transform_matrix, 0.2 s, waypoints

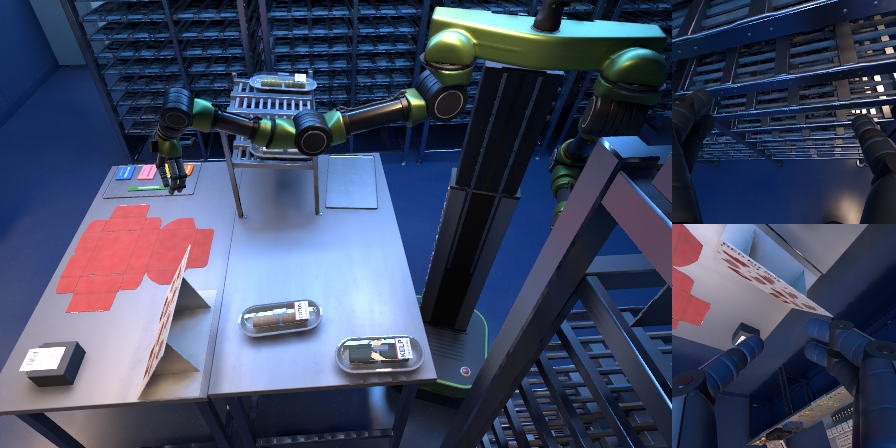R 457 -898 572, 32 -1 -95, 45 88 14, 34, tips 0 -26 145, 12 25 146, -12 25 147. L 382 247 323, 73 46 -51, 32 -88 -34, 116, tips 0 68 146, 12 -66 147, -12 -66 147. Base. Camera 1202 -216 1289, -69 -19 -69, -27 96 0
right matrix: -0.832 0.451 0.321 0.457 0.473 0.881 -0.011 -0.898 -0.288 0.143 -0.947 0.572; gripper: 0.034; thumb: 0.000 -0.026 0.145; index: 0.012 0.025 0.146; middle: -0.012 0.025 0.147
left matrix: 0.605 0.316 0.730 0.382 -0.090 -0.884 0.458 0.247 0.791 -0.343 -0.507 0.323; gripper: 0.116; thumb: 0.000 0.068 0.146; index: 0.012 -0.066 0.147; middle: -0.012 -0.066 0.147
base: 0.000 0.000 0.000

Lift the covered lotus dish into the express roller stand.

right matrix: -0.832 0.451 0.325 0.456 0.473 0.881 -0.010 -0.899 -0.290 0.146 -0.946 0.572
left matrix: 0.604 0.317 0.731 0.381 -0.090 -0.884 0.458 0.246 0.792 -0.342 -0.506 0.324; thumb: 0.000 0.067 0.146; index: 0.012 -0.066 0.146
base: 0.002 0.000 0.012
